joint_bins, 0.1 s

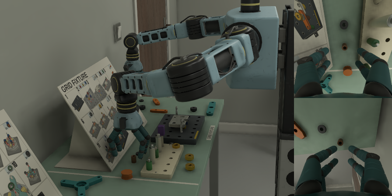R joints 79 45 -89 52 88 -80 14, 584 -396 46, 0 0 -100, 99 -11 0, 26, tips 19 -21 131, 19 21 131, -19 21 131, -19 -21 131. L joints 77 74 -94 119 -101 78 -137, 397 296 47, 0 0 -100, -100 6 0, 66, tips 19 41 131, 19 -41 131, -19 -41 131, -19 41 131. Torso joints 733. Base. Camera 17 1439 596, 25 -92 -30, -97 -25 -5

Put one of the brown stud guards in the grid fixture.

126 129 128 130 127 130 130 60 128 128 128 128 128 128 128 128 128 128 128 128 128 128 128 128 128 128 128 153 128 128 128 128 128 128 128 128 128 128 128 128 128 128 128 128
